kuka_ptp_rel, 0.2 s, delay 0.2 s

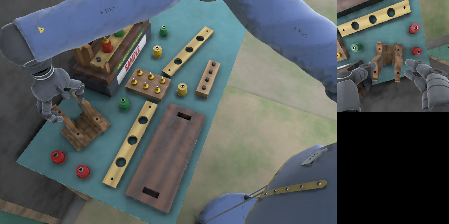R joints 116 -13 -119 64 -70 38 77, 831 269 217, -1 -1 -100, 1 100 -1, 75, tips 0 -55 177, 15 42 178, -15 42 178. Torso joints 630. Base. Camera 289 363 944, 33 -38 -86, -73 -68 2

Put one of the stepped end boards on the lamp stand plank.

PTP_REL {A1 -0.63, A2 -0.58, A3 -0.45, A4 -1.08, A5 0.13, A6 0.06, A7 -0.33}
GRIP(52.2)
SET_thumb({thumb_x 0.0, thumb_y 7.5, thumb_z 0.0})
SET_index({index_x 0.0, index_y -2.2, index_z 0.0})
SET_middle({middle_x 0.0, middle_y -2.2, middle_z 0.0})
